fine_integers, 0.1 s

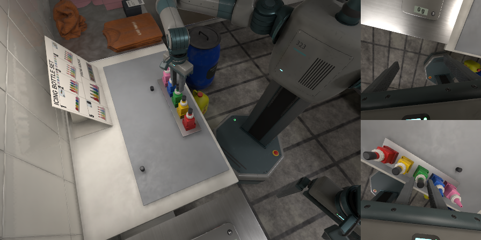R 425 -368 158, 1 0 -100, 2 -100 0, 38. L 550 262 297, 0 0 -100, 0 -100 0, 128. Base. Camera 826 55 876, -35 -35 -87, -73 69 2
42504,-36800,15776,-31380,-257,-84,3756,55043,26179,29692,-31411,-9,33,12800,0,0,0

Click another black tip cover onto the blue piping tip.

42460,-37022,18673,-31396,-256,-115,3756,55029,26186,29691,-31417,-10,18,12800,5,-6,-3
